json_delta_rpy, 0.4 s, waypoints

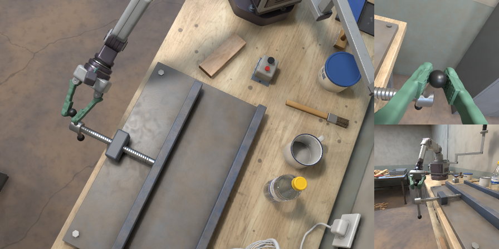R 662 242 1020, 75 57 -34, 61 -79 3, 14. Camera 532 578 1949, -14 -22 -96, -94 34 6

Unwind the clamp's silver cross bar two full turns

{"arm": {"position": {"x": -47.2, "y": -48.6, "z": -48.2}, "rotation": {"roll": -4.9, "pitch": 4.8, "yaw": 0.2}, "grip": 0.10}}
